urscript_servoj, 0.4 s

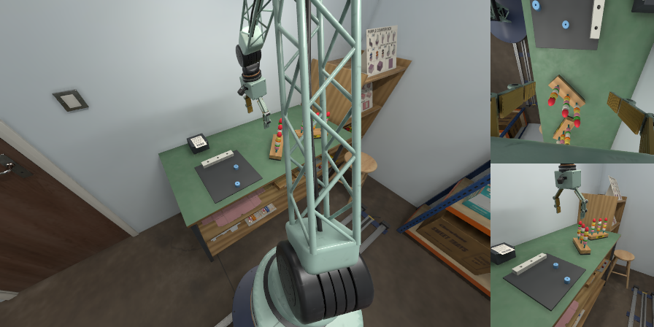R joints 22 32 103 -17 43 86, 715 -345 280, -2 -21 -98, 100 -9 0, 176. Torso joints 155. Camera 48 167 785, 59 -37 -72, -54 -84 0
servoj([0.3789, 0.5529, 1.8041, -0.2972, 0.7459, 1.4975])
rq_move(0)
set_torso([0.155])

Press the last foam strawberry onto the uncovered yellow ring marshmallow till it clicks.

halt
